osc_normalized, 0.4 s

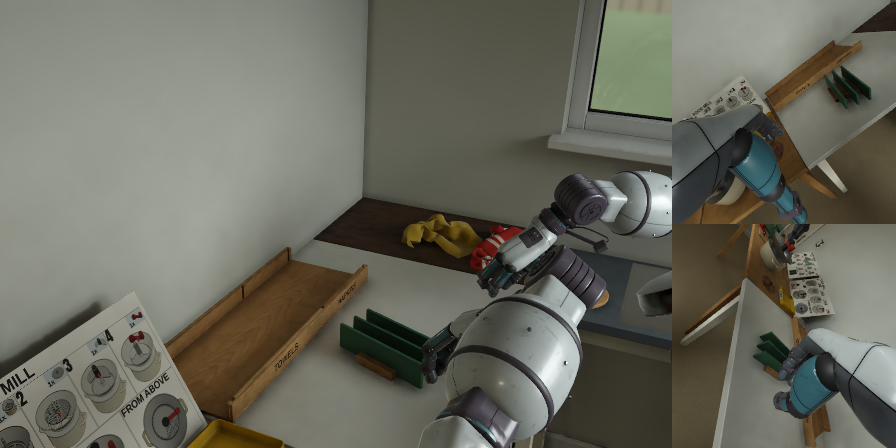R 595 -289 1020, 42 -18 -89, 43 90 2, 21, tips 21 37 153, 30 79 154, 6 79 154. L 471 164 1089, -1 0 -100, -100 0 1, 119, tips 21 14 152, 30 -130 154, 6 -130 154. Base. Camera 151 1132 1803, 47 -78 -41, -85 -52 1

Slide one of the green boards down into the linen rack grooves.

[0.000, 0.000, 0.000, 0.000, 0.000, 0.000, 0.64, 0.000, 0.000, 0.000, 0.000, 0.000, 0.000, 0.000, 0.000, 0.000, 0.000, 0.000, 0.000, 0.000, 0.000, 0.000, -1.00, 0.000, 0.000, 0.000, 0.000, 0.000, 0.000, 0.000, 0.000, 0.000, 0.283, 0.003, 0.060]
